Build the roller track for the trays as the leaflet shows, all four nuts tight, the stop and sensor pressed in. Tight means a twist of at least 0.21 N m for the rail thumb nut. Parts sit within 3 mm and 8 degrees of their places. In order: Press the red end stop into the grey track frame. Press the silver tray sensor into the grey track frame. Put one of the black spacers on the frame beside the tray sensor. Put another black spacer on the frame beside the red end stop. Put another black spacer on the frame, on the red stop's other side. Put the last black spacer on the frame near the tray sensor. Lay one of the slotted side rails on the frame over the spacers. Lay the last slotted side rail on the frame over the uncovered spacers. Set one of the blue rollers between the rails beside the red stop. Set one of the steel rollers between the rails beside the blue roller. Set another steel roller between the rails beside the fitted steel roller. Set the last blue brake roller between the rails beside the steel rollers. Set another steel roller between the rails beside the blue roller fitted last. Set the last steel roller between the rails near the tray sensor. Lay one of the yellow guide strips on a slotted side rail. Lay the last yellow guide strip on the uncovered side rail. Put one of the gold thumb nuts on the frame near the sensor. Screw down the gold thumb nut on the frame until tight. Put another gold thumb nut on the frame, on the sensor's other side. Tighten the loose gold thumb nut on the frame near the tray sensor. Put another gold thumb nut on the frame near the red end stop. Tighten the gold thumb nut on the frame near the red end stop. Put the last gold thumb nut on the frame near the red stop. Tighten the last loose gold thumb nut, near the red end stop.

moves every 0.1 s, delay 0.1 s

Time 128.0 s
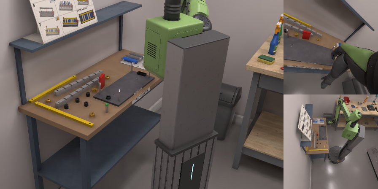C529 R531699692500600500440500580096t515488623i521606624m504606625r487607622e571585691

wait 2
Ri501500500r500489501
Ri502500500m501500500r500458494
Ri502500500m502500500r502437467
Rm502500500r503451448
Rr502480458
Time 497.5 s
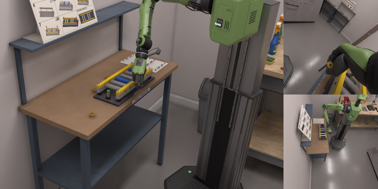C529 R513718664500600500475500403020t515528624i524563625m506564625r490544556e524613734

R501511501e500512500
R501520500e502520502
R500526499e504525503
R499529498e505527504
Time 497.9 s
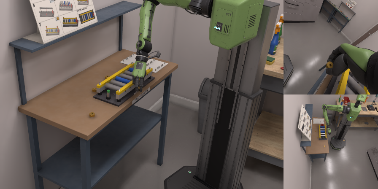C529 R513725665500600499475499403020t515528624i524563625m506564625r490544556e524621735

R499527498e503525503
R500525497e500522500
R500522497t502510498i499495499e497520498
R500516497e495515496
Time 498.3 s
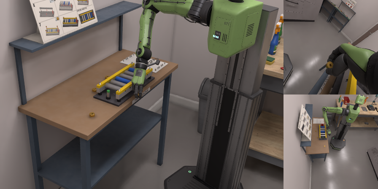C529 R513735664500600499475499403021t515528624i524564625m506564625r490544556e524631735

hold
hold
hold
hold
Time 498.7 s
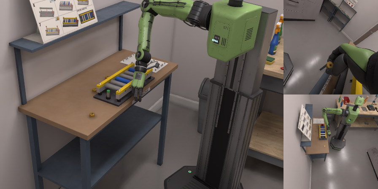C529 R513737664500600500475500403021t516528625i524564626m506564625r490544556e523632734

hold
R490497496498497499500
R482492491496493497500
R480485485494489497500
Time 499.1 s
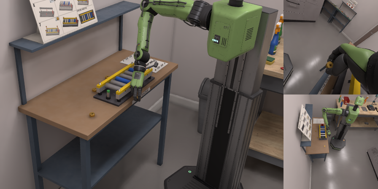C529 R509735662502600497480497402021t516528625i524564626m506564625r490544556e520630732

R483480481493487497500
R484476482492487495500
R483472485492487493500
R479468489493487492500
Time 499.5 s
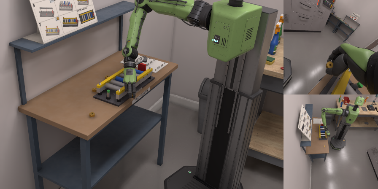C529 R502725655510599486499486401021t516528625i524564626m506564625r490544556e513623724

R475466493496487492500
R470469499500487496500
R466475504503487501500
R470486506505490505500
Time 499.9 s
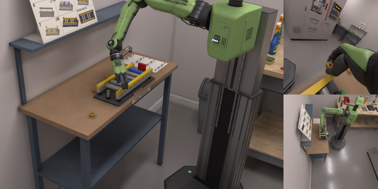C529 R489712655519597488517484403021t516528625i524564626m506564625r490544556e507614714

R477497505505494507500
R486504503503498507500
R492506502502500506500
R496506502502501504500
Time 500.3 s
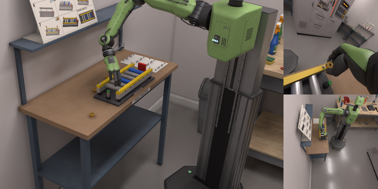C529 R482712657510599494523492403021t516528625i524564626m506564625r490544556e505611709

R499505500502501503500t500510498i499494498m500496499
R500503499
hold
hold
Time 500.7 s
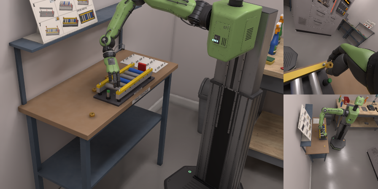C529 R481714657508600496522494403020t515528625i524563625m506564626r490544556e504611709

hold
hold
R507502498500495501500
R514505497501490502500
R513507497502492502500
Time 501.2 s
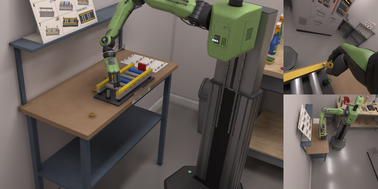C529 R483715657507600496527495404020t515528625i524563625m506564626r490544556e504611707

R508507498502496502500
R504507499501500503500
R502506500501502503500
R501505500501502503500
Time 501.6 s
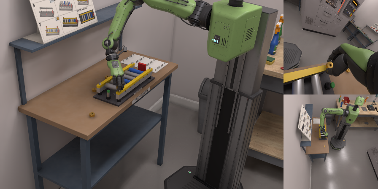C529 R486718656503600499532498405020t515528625i524563625m506564626r490544556e503611706

R500503499
R500502500500501501500
R500501500
hold
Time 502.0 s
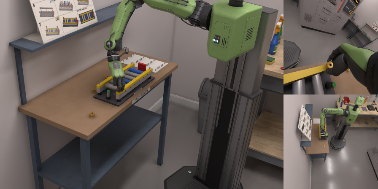C529 R486719656501600500530500405020t515528625i524563625m506564626r490544556e503611707

Rt502509497
Rt502507498i499496499m500497499
Rt500502500i500499500m500499500
Rt500499500i500501500m500501500
Rt500498500i500502500m500502500
Rt500497500i500503500m500504500
Rt500496500i500504500m500505500
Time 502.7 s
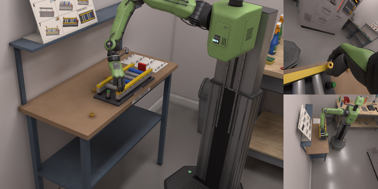C529 R486719656501600500530500405025t515526625i524566625m506567626r490544556e503611707

R500500500t500494500i500508500m500507500r500498504
Ri500506500r500497506
Rr500497507
Rt500499500r500499506
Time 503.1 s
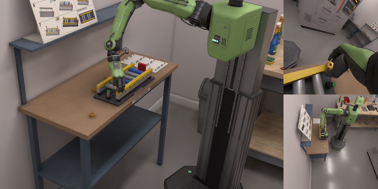C529 R486719656501600500530500405038t515520625i524573625m506574626r490540561e503611707

Rr500500504
hold
Rr500500501
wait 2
R500498500
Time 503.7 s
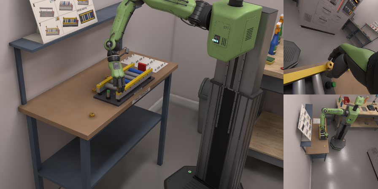C529 R486719656501600500530500405038t515520625i524573625m506574626r490540566e503611707

R500495500
R500494500
R501496500
hold
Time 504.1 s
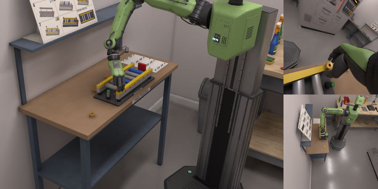C529 R486717656501600500530500405038t515520625i524573625m506574626r490540566e503609707

hold
hold
R500501499501504500500
R500502499501507501500
R501503499500509501500
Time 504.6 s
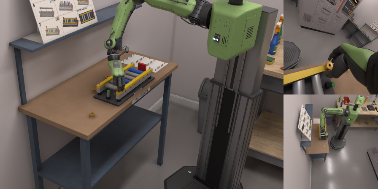C529 R486718656501600501526500404038t515520625i524573625m506574626r490540566e503609707

R501503499500508501500
R500502499500505500500
R500501499
hold
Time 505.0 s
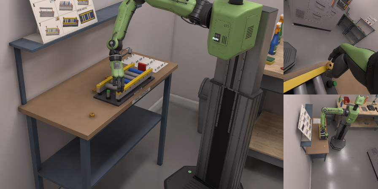C529 R486718656500600501517501402038t515520625i524573625m506574626r490540566e504610709

hold
R492499498501505502500
R485498497502510505500t500505500i499496500m500496500
R484498496502511505500t501505499i499498500m500497499
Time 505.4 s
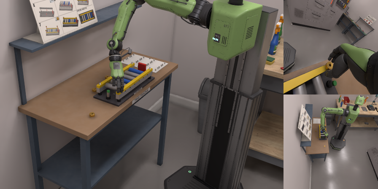C529 R484718655498600502512502401038t515520625i524573625m506574626r490540566e504610709

R489499495503509504500t500503500i500497500m500497500
R501500493t500504499m500498499
R513501492500499499500t500500501i500499500m500499500
R523501498497490496500
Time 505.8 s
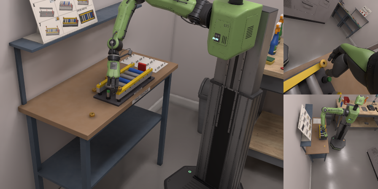C529 R481718653494600506502506400029t515525624i524569625m506570625r490540566e504609708

R528501505494482493500t501500500
R526501512494481491500t507503500
R518500515496484491500t509508499
R502499514499491495500
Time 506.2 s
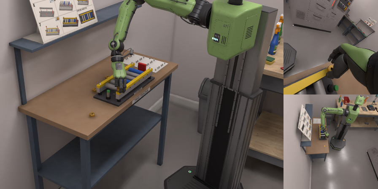C529 R491719656503600498525497403032t514522625i524569625m506570625r490540566e504611710

R488500510500499500500t500501500
R477500503502509504500
R473499496504516507500
R476499489505519509500m499495499
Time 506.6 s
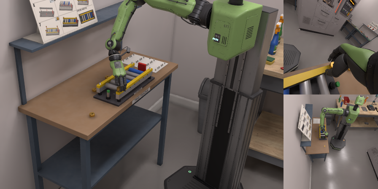C529 R486718658503600499522498402033t516525624i524572626m507574626r490540566e505611710

R483499485505518508500i499495499m500496499
R499500486503511504500m500499500
R513500489501501501500
R523500497497490497500
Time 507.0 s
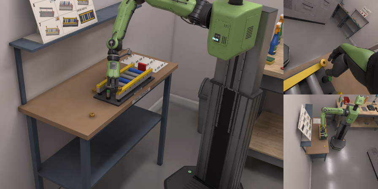C529 R481718653495600505502505400029t515525625i524569625m506569625r490540566e504609708

R528500505495483493500
R526501512494481491500
R518500515496483492500t508508499
R502499514
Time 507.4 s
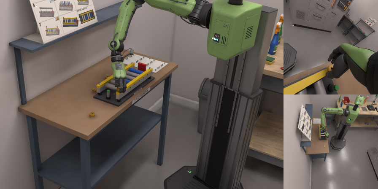C529 R491719656503600498525497403031t514523625i524569625m506569625r490540566e504611710

R487499510500500499500t500501500
R477500503502509503500
R473500496504515507500
R476499489505519509500
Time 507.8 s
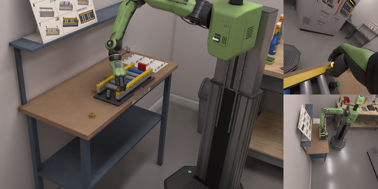C529 R486719658503600499522498403033t515525624i524571625m507574627r490540566e505611710

R482499485505518508500m500496499
R498500486503511505500i499496500m500499500
R513500489501502501500i500499500
R524500497497491497500
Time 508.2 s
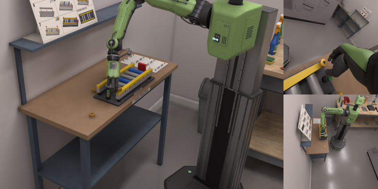C529 R481719654495600505502505400029t515525624i524569625m506569625r490540566e504609708

R528500505495482493500i500501500
R526501511494480491500
R517500514496483491500t508508499
R501499513t503504499
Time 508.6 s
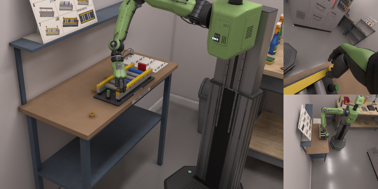C529 R491719656503600498525497403031t514523625i524569625m506569626r490540566e504611710

R487499510500500500500t500501500
R478500504502509504500t499499500
R473500496504515507500
R475499489505519509500m499495498
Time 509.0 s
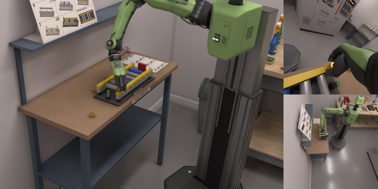C529 R486718658503600499522498402033t515525624i524571626m507574627r490540566e505611710

R483499485505518508500i499495499m500496498
R499500486503511504500
R513500489501501501500i500499500m500500501
R524500497497491497500
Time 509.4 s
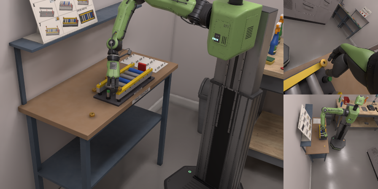C529 R481718654495600505502505400029t515525624i524569625m506568625r490540566e504609708

R528500505495483493500
R526501512495480491500
R518500515496483492500t508508500
R501499513t503505500
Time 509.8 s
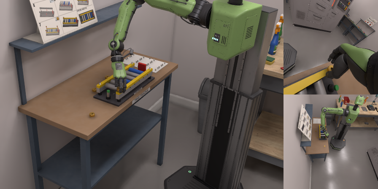C529 R491719656504600498526497403031t514522624i524569625m506569626r490540566e504611709

R487499510500500500500t500501500
R477500504502509504500
R473499496503516507500m500500499
R476499489505519508500m499494498
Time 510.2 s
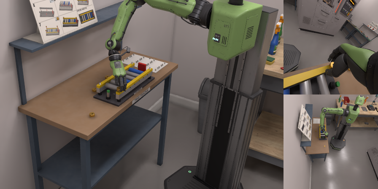C529 R486719658503600499522498402033t515525624i524571626m507574627r490540566e505611711

R483499485506518508500
R498500486i499496499m500499500
R513500489500501501500i500499500
R524500497497491497500m500501500
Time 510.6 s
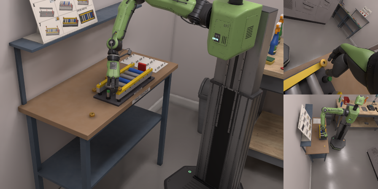C529 R481718654495600505503505400029t515525624i524569625m506569625r490540566e504609708

R528500505495483493500
R525501512495481491500t506504500
R517500514496483492500t508508500
R502499513t503504500
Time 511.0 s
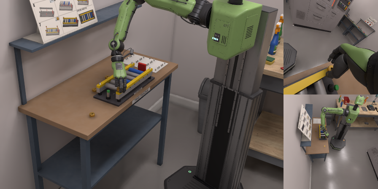C529 R491719656503600498525498403031t515523624i524569625m506570625r490540566e504611709

R490500511t500501500
R490500507500501500500t499499500
R495500503
Rm500497500
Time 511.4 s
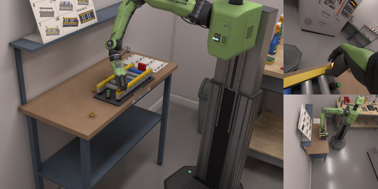C529 R489718659506600497530496405031t516525624i524569625m506573626r490540566e505611710

Rm500495499
R496501499501502500500
R485501497502509503500m499494499
R474500493504516507500
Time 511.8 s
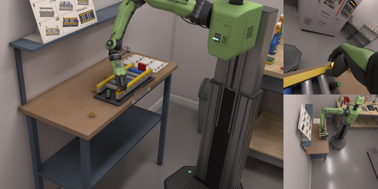C529 R489719659506600498527496404031t516524624i524569625m507573626r490540566e505612710

R474499488505519509500m499491498
R482499485505518508500
R499500486503511505500m500501500
R513500489501502501500
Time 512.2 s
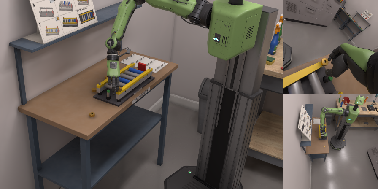C529 R479718655496600505503505400028t516524624i524569626m506566625r490540566e504609708

R524499496497491497500m500503501
R528500505495483493500m500502500
R525501512495480491500t505504500
R517500515496483492500t508508500
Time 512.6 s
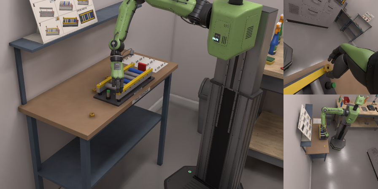C529 R489719654501600500518500402035t511518625i524569626m506569625r490540566e504610709

R502499513498491495500t503505499
R488500510500500499500t500501500
R477500503502509504500
R472500495503516507500t499499500
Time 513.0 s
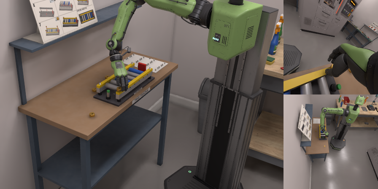C529 R489718659505600498527497404030t516525624i524569626m507573626r490540566e504611710

R475499489505519508500m499494499
R483499485505518508500
R499500486503510505500i499497499m500499500
R513500489501501501500
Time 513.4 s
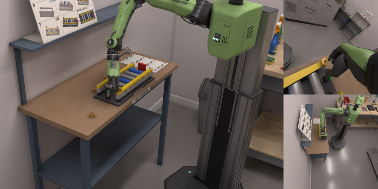C529 R480718655495600505502505400029t515525624i524569626m506569625r490540566e504609708

R523500497497491496500
R528501505495483493500
R526501512494481491500
R517500514496483492500t508508500
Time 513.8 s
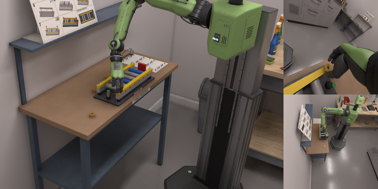C529 R489719654501600500518500402035t511518625i524569625m506569625r490540566e504610709

R501499513t503505500
R488500510500500499500t500501500
R477500503502509503500t499499500
R472499496503515507500
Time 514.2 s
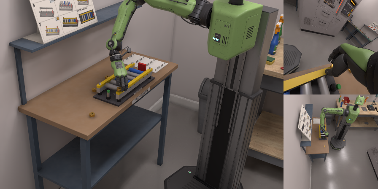C529 R489718659505600498527497404030t516525624i524569625m507572626r490540566e504611710

R475499489505518509500
R483500485505518508500m500497499
R499500485503511504500
R513500489500502501500
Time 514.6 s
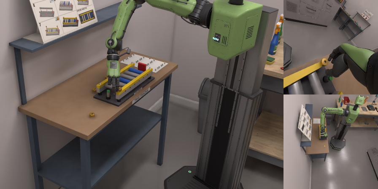C529 R480718655495600505503505400029t515524624i524569625m506569625r490540566e504609708

R523501497497491497500
R528501505495482493500
R526501512495480491500t506503500
R517500515496483491500t508508499
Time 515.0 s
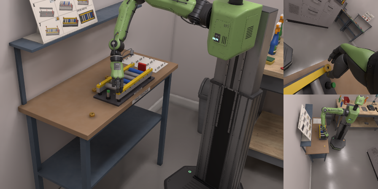C529 R489719654500600500519500402035t511518625i524569625m506569625r490540566e504610709

R501499513t503505499
R488500510500500499500t500501500
R477500503502509504500
R472500495503516507500
